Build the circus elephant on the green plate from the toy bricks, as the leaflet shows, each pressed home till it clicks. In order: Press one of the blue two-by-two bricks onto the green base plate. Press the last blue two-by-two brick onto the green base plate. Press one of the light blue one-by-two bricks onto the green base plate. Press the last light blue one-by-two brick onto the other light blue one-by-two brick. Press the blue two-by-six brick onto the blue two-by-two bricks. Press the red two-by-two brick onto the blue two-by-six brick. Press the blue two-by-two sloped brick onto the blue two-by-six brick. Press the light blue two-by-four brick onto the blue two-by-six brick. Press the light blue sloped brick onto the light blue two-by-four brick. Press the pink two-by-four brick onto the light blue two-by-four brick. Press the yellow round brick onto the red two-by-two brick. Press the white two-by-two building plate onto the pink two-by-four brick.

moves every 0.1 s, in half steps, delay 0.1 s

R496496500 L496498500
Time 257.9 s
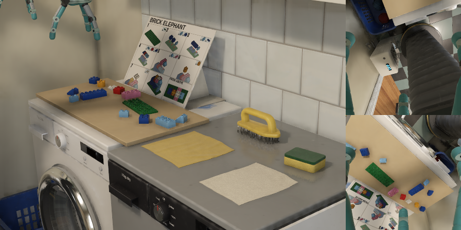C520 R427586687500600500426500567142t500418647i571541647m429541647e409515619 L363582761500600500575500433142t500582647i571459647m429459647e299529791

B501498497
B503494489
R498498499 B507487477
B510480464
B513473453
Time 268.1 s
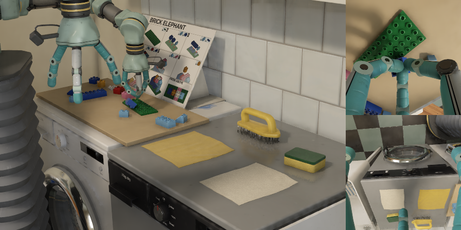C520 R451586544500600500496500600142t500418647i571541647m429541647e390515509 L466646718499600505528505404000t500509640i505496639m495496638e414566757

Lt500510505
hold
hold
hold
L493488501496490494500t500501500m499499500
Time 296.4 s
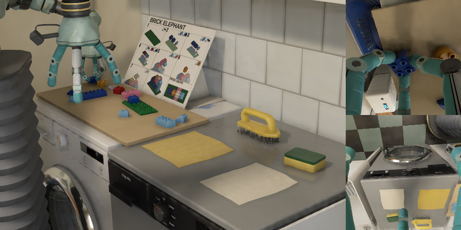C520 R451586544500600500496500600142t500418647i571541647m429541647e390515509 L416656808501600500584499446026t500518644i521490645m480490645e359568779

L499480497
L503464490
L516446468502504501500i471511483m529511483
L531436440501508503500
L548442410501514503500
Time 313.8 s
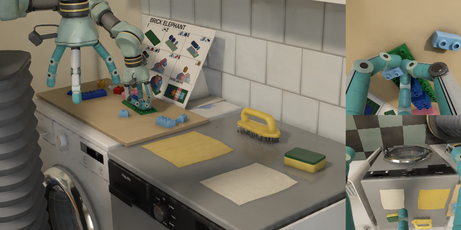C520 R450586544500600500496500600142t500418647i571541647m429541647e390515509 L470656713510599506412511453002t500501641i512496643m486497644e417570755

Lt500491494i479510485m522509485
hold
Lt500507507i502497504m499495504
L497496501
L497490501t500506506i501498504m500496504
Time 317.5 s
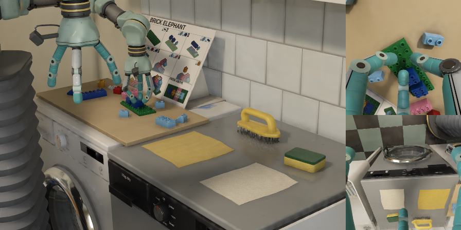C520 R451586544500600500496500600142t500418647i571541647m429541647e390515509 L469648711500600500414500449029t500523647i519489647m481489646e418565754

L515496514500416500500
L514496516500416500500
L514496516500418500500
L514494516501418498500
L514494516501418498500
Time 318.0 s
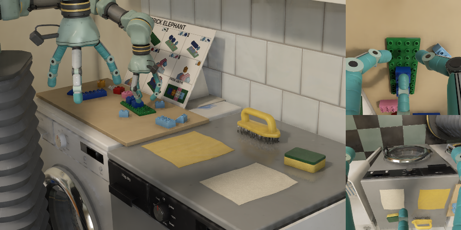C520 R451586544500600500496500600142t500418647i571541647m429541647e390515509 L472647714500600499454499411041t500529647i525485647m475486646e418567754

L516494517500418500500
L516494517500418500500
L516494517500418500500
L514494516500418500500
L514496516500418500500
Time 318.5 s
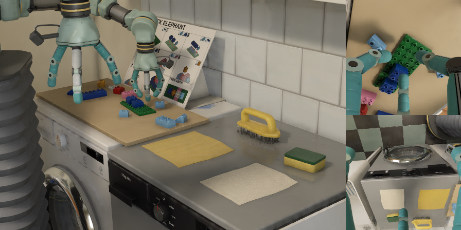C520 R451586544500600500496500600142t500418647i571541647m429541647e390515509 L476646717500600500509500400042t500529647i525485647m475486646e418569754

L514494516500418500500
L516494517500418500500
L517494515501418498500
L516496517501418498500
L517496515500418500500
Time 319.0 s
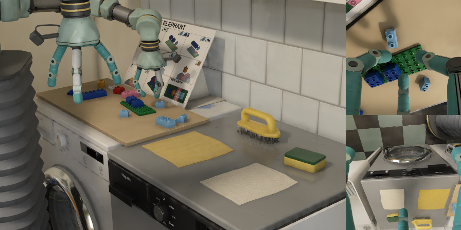C520 R451586544500600500496500600142t500418647i571541647m429541647e390515509 L479646720500600500561500421042t500529647i525485647m475486646e418571753

L514496516500418500500
L515496514500418500500
L513498514500418500500
L513498514500416500500
L513500514500418500500
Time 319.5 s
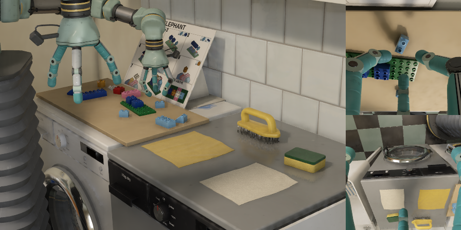C520 R451586544500600500496500600142t500418647i571541647m429541647e390515509 L483646723500600500594500466042t500529647i525485647m475486646e419573752

L515504514500422500500
L514508512501430498500
L509508509500450500500
hold
L499498502500490500500
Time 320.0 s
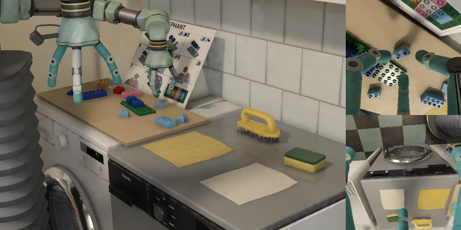C520 R451586544500600500496500600142t500418647i571541647m429541647e390515509 L486647725500600500599500516042t500529647i525485647m475486646e420576750

hold
hold
hold
L497522501
L497544501500498500500
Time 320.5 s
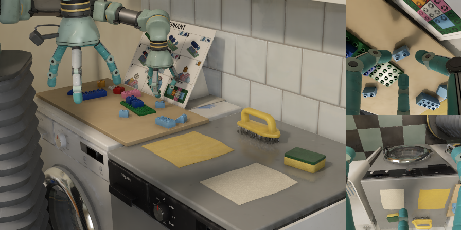C520 R451586544500600500496500600142t500418647i571541647m429541647e390515509 L486647726500600500598500521042t500529647i525485647m475486646e421576750

L497554501
L497544501
L497526501
hold
hold
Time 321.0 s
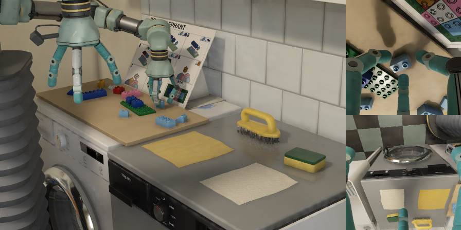C520 R451586544500600500496500600142t500418647i571541647m429541647e390515509 L486656726500600500598500521042t500529647i525485647m475486646e421581749

hold
hold
Lt500495500i495503500m504502500
hold
Lt500495500i495503500m504502500
Lt500495500i495503500m504502500
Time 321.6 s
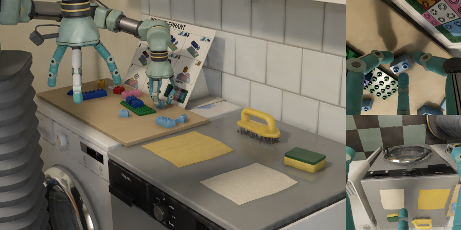C520 R451586544500600500496500600142t500418647i571541647m429541647e390515509 L486656726500600500598500522033t500525647i521488647m478487646e421581749

Lt500495500i495503500m504502500
Lt500495500i495503500m504502500
Lt500495500i495503500m504502500
Lt500495500i495503499m504502500
Lt500495500i495503499m504502500
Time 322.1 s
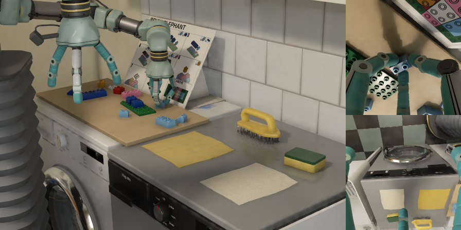C520 R451586544500600500496500600142t500418647i571541647m429541647e390515509 L486656726500600500598500522019t500517647i514492647m483490647e421581749

Lt500499499i498501499m501501499
Lt500491495i488507493m512507493
Lt500483490i478513485m522513486
Lt500479487i472516478m528515480
Lt500484490i472513479m527512481
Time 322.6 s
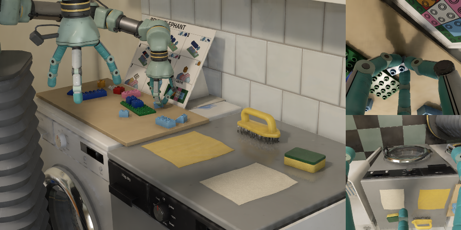C520 R451586544500600500496500600142t500418647i571541647m429541647e390515509 L486656726500600500598500522009t500510644i512496645m486495645e421581749

Lt500485491i472512480m527511482
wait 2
L496484498i471511480m528510482
L495468497
L489450490499492502500
L480444483499486506500
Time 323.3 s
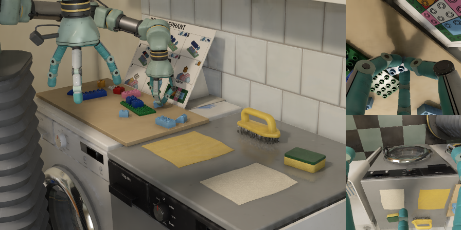C520 R451586544500600500496500600142t500418647i571541647m429541647e390515509 L486655725500600500598500521008t500509643i511495645m486494645e421580749

L470452471499478511500t500486492i471511479m528510481
L460468464498474513500
L457486457497470514500
L457500457497470514500t500487493i470511479m529510481
L461512462496472512500
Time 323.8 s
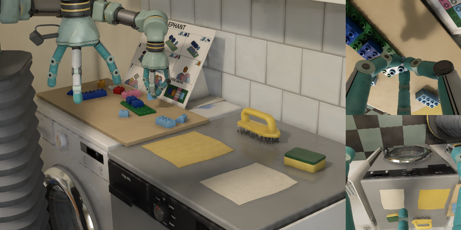C520 R451586544500600500496500600142t500418647i571541647m429541647e390515509 L480647720494600499594506535008t500509643i511495645m486494645e420576750

L467520467497478510500
L477518479t500488493i469511478m530510480
L488510489498492504500
hold
hold
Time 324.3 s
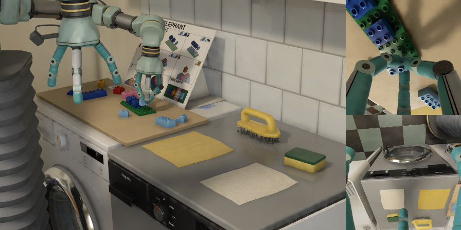C520 R451586544500600500496500600142t500418647i571541647m429541647e390515509 L475650714488599496587512547008t500509644i511495645m486494645e420579750

hold
L497510501
L499520502502498501500t500489494i469510478m530509480
L499526502
L499522502
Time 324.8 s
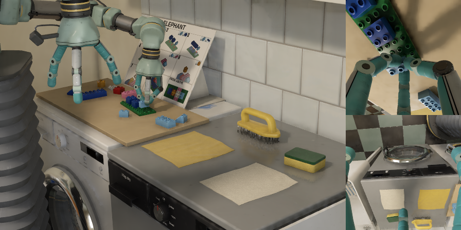C520 R451586544500600500496500600142t500418647i571541647m429541647e390515509 L475652714488599496587513548008t500509644i511495645m486494645e420580750

L499514502
L497506501501500498500
Lt500490494i468509477m530508480
Li469508478
hold
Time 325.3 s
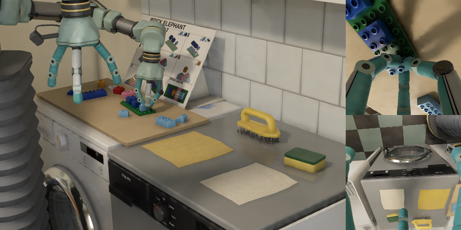C520 R451586544500600500496500600142t500418647i571541647m429541647e390515509 L475654714488599497586512549008t500509644i511495645m486494645e420581749

hold
L497504501t500491495m530508481
L496510498
L496514498t500492496i468508478
L496516500
hold
L496512500m530507481
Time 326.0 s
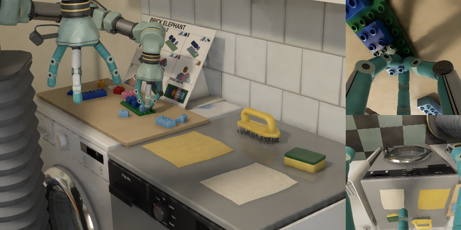C520 R451586544500600500496500600142t500418647i571541647m429541647e390515509 L475655714488599497586512549008t500509644i511495645m487493645e420582749

Lt500493496
Lm530507480
Li468507478
Lt500493497
L496508500t500497499i483506491m516506492
L496502500t500501500i500500501m501500500
L495498502t500501500i501499500m499499500
L496496503t500502500i502498500m498498500
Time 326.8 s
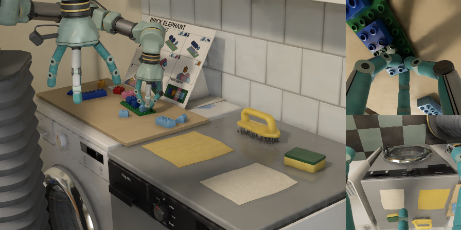C520 R451586544500600500496500600142t500418647i571541647m429541647e390515509 L475655714488599497586512549011t500510644i513495646m485493645e421582749

L497488501t500503500i502498500m498498500
L496480498t500511501i508494500m493495501
L493468496500504500500t500515502i510492500m489493501
L487454495501510498500t500513502m492495501
L476448490500522496500i505496501m497497501
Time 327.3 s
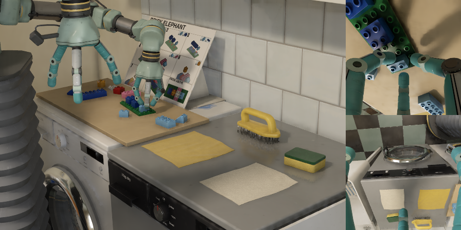C520 R451586544500600500496500600142t500418647i571541647m429541647e390515509 L474653714488599497587512548033t500523645i521488646m476487646e420581749

L460448482502538492500t500503501
L448462473500552491500
L442474468501562489500t500501500
L441488465499564488500
L441494465499566488500
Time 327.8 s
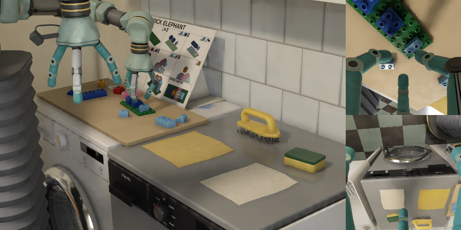C520 R451586544500600500496500600142t500418647i571541647m429541647e390515509 L466645710493600500598506521041t500528646i525486647m475485647e417576754

L447504468498560490500
L451512473497554492500
L463516481496540494500
L477512488
hold
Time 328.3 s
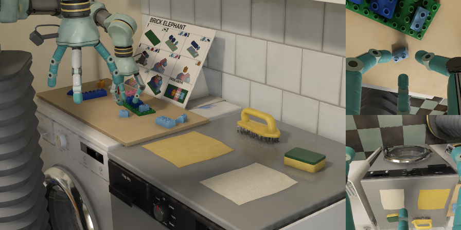C520 R451586544500600500496500600142t500418647i571541647m429541647e390515509 L457647704500600500599500484041t500528646i525486647m475485647e413575757

hold
hold
hold
L496522503
L495542502
L495552502
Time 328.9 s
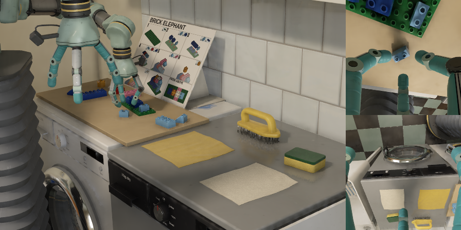C520 R451586544500600500496500600142t500418647i571541647m429541647e390515509 L457649704500600500598500481041t500528646i525486647m475485647e413576758

L497544501
L499528502
hold
hold
hold
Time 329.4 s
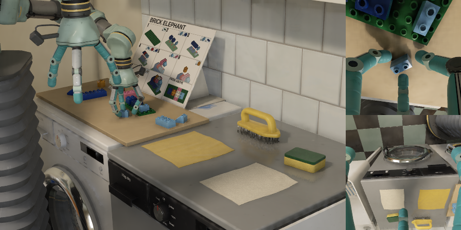C520 R451586544500600500496500600142t500418647i571541647m429541647e390515509 L457656704500600500598500482041t500528646i525486647m475485647e412581757

hold
L496496498t500496500i495503500m504503500
L496498495
Lt500496500i495503500m504503500
L497498496t500496500i495503500m505502500
Lt500496500i495503500m505502500
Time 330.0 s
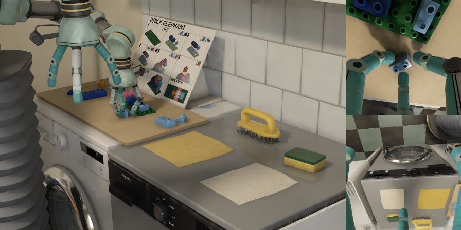C520 R451586544500600500496500600142t500418647i571541647m429541647e390515509 L456656704500600500598500482031t500524646i520489647m479488647e413581757

Lt500496501i495503500m505502500
Lt500496501i495503500m504503500
Lt500495500i495503500m504503500
Lt500494500i495503500m505503500
Lt500495497i493504496m507504496
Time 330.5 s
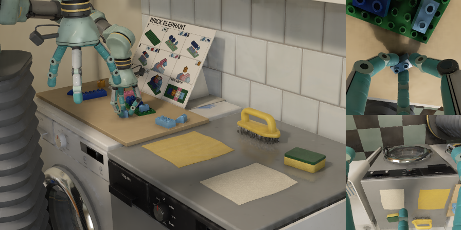C520 R451586544500600500496500600142t500418647i571541647m429541647e390515509 L456656703500600500598500482018t500518647i514492648m485491647e413581757

Lt500487493i482510488m518510489
Lt500480487i473515479m527515480
Lt500480488i471514478m528513479
Lt500482490m528513480
Lm528512481
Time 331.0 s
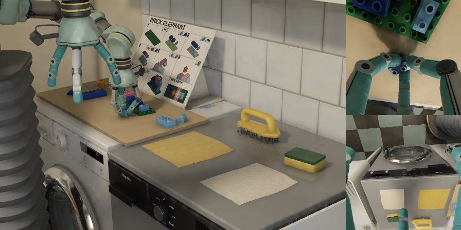C520 R451586544500600500496500600142t500418647i571541647m429541647e390515509 L456656703500600500598500481011t500513644i512495646m487494645e413581757

hold
L497488501i472513479
L497474501
L506454505502490501500
L522438514501472503500
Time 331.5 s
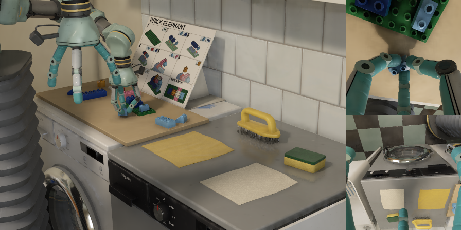C520 R451586544500600500496500600142t500418647i571541647m429541647e390515509 L456654703500600500598500482011t500513644i512495646m487494645e413580757

L540436523502454505500t500484491i471512479m529511480
L552448529502440505500
L561462534501434507500
L564476537501430507500
L560486540499432506500
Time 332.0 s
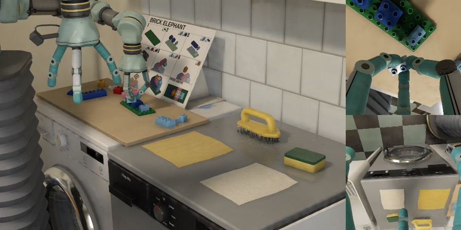C520 R451586544500600500496500600142t500418647i571541647m429541647e390515509 L465644708497600500599503515011t500513644i512494646m487494645e415575755

L551500535500440504500
L537508528501456503500i470512478m529511480
L520508517502474501500
L507504508500488500500
hold
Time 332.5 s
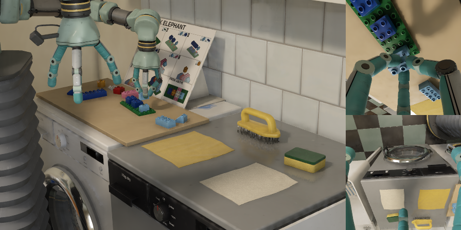C520 R451586544500600500496500600142t500418647i571541647m429541647e390515509 L474645714494600499588506547011t500513644i512494646m487494645e418576752

Lt500485492i469512477m530511479
hold
L498500499
L496510498i470511478m530510479
L493522496
L492528498
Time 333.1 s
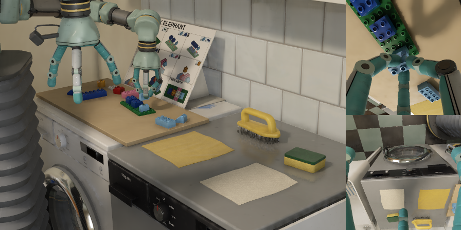C520 R451586544500600500496500600142t500418647i571541647m429541647e390515509 L474645714494600498588506548011t500513644i512494646m487493645e418577752

L494524499t500486493m530510480
L497514501
hold
hold
hold
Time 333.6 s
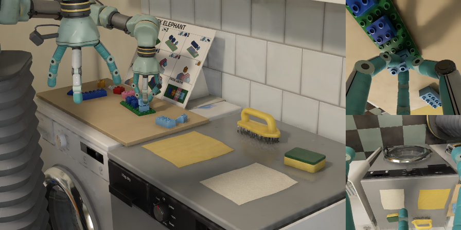C520 R451586544500600500496500600142t500418647i571541647m429541647e390515509 L474649714494600498588506548011t500512645i512494646m487493645e418579752

hold
L497498501t500488494i469510478m530510480
L497496501500498500500
L497498501
L497502501
hold
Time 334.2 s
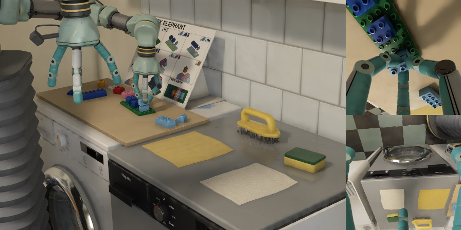C520 R451586544500600500496500600142t500418647i571541647m429541647e390515509 L474649714494600498587506548011t500512645i512494646m487493645e418579752

hold
hold
hold
L497498501
L497496501t500489494i468510477m530509479
L497498501
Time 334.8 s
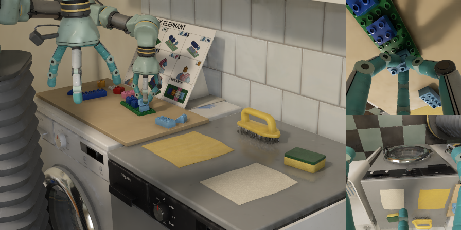C520 R451586544500600500496500600142t500418647i571541647m429541647e390515509 L474649714494600498587506548011t500512645i512494646m487493645e418579752

L498500499
L498502499
Lt500490495m531509479
hold
hold
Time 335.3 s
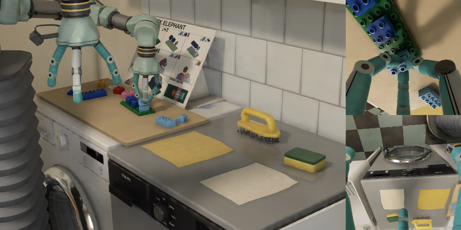C520 R451586544500600500496500600142t500418647i571541647m429541647e390515509 L474649713494600498587506549011t500512645i512493646m487492645e418579752

L499498502
L499496502
L499498502
L497502501
Lt500491496i468509477
hold
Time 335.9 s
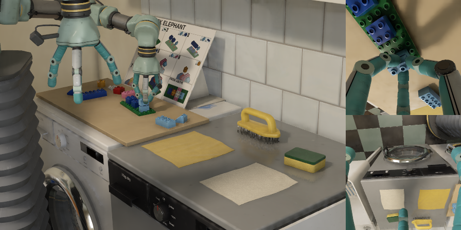C520 R451586544500600500496500600142t500418647i571541647m429541647e390515509 L474650714494600498587506548011t500512645i512493646m487492645e418579752

hold
L496506500
L496512500i467509476m532508478
L497516501t500492496
L497516501
L497514501
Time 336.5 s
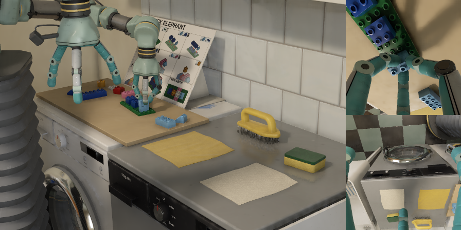C520 R451586544500600500496500600142t500418647i571541647m429541647e390515509 L474650714494600498587506548011t500512645i512493646m487492645e418580752

hold
hold
L497508501t500495497i475510483m523510485
L496502503t500498499i490502496m509502496
L498496504t500501500i500500501m499500500
L498492504t500502500i501499500m499499500
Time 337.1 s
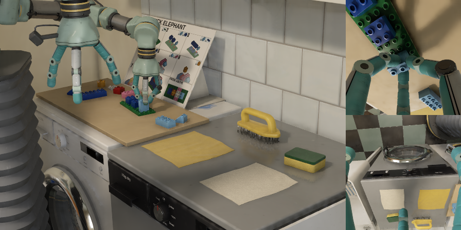C520 R451586544500600500496500600142t500418647i571541647m429541647e390515509 L474651713494600498587506548012t500513645i513494645m487493645e418580751

L496486503t500503500i502498500m498498500
L495476504t500504500i503498499m498498500
L489460508500494500500t500513501i512492500m489493500
L481446515500486500500t500521502i518489501m482490501
L459448531501466498500t500519502i516490501
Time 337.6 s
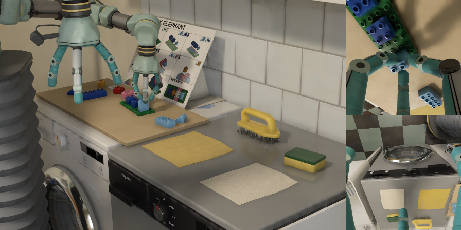C520 R451586544500600500496500600142t500418647i571541647m429541647e390515509 L474649714494600498587506548020t500517645i516491646m483490646e418578752

L440456548501446498500
L421472563502432496500i504498500
L412484571501426498500
L410492575501424498500
L411500573501424498500
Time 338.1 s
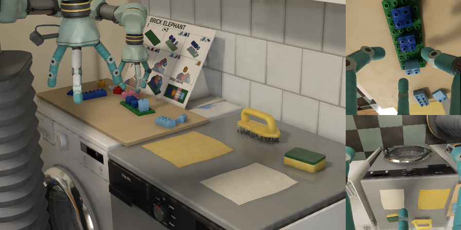C520 R451586544500600500496500600142t500418647i571541647m429541647e390515509 L463640723496600497566504575061t500538647i533481647m466481647e406575763

L414502571503424499500
L415506569503424499500
L412506570503424499500
L411508573503424499500
L410510575503426499500
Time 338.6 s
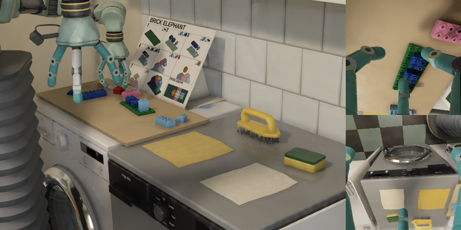C520 R451586544500600500496500600142t500418647i571541647m429541647e390515509 L446641737499600497520503598061t500538647i534481647m466481647e385575773

L411512573503426499500
L410516571503426499500
L411518564502428501500
L424522556504438502500
L440522541502452501500
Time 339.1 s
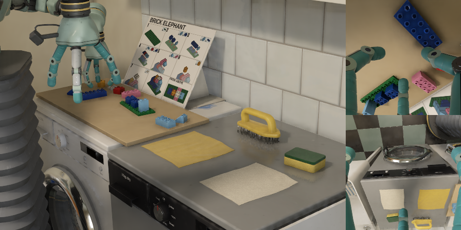C520 R451586544500600500496500600142t500418647i571541647m429541647e390515509 L429644752501600499469501595061t500538647i534481647m466481647e364570779

L465518525502470501500
hold
L494502504
hold
hold
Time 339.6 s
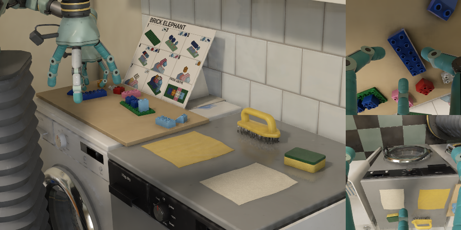C520 R451586544500600500496500600142t500418647i571541647m429541647e390515509 L421648758500600500449500586061t500538647i534481647m466481647e358567779

L497520496
L498542495
L499554493
L502546496
L501528498
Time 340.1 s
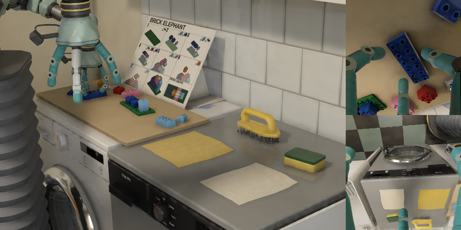C520 R451586544500600500496500600142t500418647i571541647m429541647e390515509 L421654757500600500449500586061t500538647i534481647m466481647e359569779

hold
hold
L496498498
hold
hold
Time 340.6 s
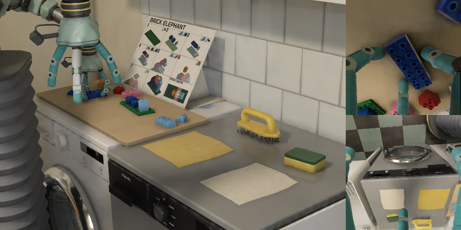C520 R451586544500600500496500600142t500418647i571541647m429541647e390515509 L421657757500600500449500586061t500538647i534481647m466481647e360570779

L498498499
Lt500495500i496502500m504502500
L498500499t500494500i495503500
L500500500t500494500i495503500m504502500
Lt500494500i495503500m504502500
Lt500494500i495503500m504502500
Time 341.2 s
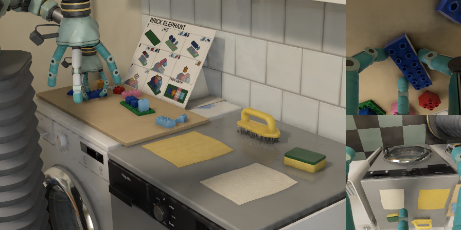C520 R451586544500600500496500600142t500418647i571541647m429541647e390515509 L422657757500600500449500586051t500532647i529483647m470483646e360570779

L498498499t500494500i495503500m504502500
Lt500499499i500500499m504503500
Lm504503500
Lm504503500
Lm505504500
Lt500499500
